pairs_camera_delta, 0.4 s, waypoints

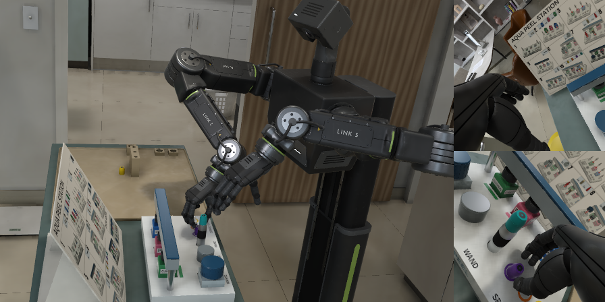R -74 186 1484, -6 93 37, -85 14 -51, 25, tips 12 21 105, 20 59 106, 5 58 105, -8 36 49, -18 34 45. L 19 108 1152, -11 91 39, 91 -7 41, 81, tips 13 10 103, 18 -89 104, 3 -90 105, -11 -90 102, -24 -88 86. Base. Camera 836, 11 -91 -39

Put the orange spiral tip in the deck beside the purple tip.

R: position x=-73 y=-76 z=+93 rotation rx=-0.1 ry=+5.1 rz=+3.0 grip=+17 thumb thumb_x=+0 thumb_y=-9 thumb_z=+0 index index_x=+0 index_y=+8 index_z=+0 middle middle_x=+0 middle_y=+9 middle_z=+0 ring ring_x=+0 ring_y=-1 ring_z=+5 little little_x=+0 little_y=-1 little_z=+4 | L: position x=+0 y=-1 z=+0 | base forward=+0 left=+0 turn_left=+0.0
